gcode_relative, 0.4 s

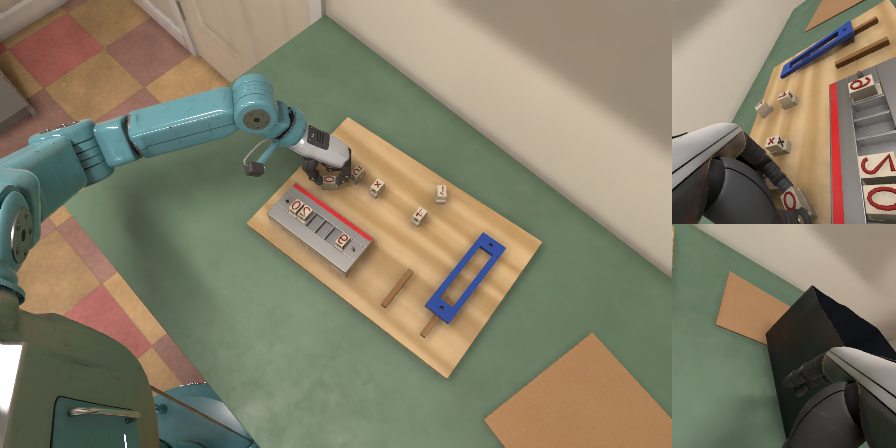R 465 -82 917, 0 0 -100, 100 0 0, 96, tips 15 -12 123, 21 106 124, 4 106 125. L 395 496 839, 0 -1 -100, -100 9 0, 10, tips 16 -29 125, 15 -65 126, 7 -43 74. Base. Camera 413 34 1655, -1 41 -91, 100 -4 -3

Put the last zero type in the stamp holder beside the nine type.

T2 G91 G1 X0.0 Y0.0 Z0.0 A0.0 B0.0 C0.0 S0.0
T2 M100 (thumb) 1.0 -12.3 -4.0
T2 M100 (index) 2.9 14.1 -4.7
T2 M100 (middle) 0.1 -0.1 -4.5
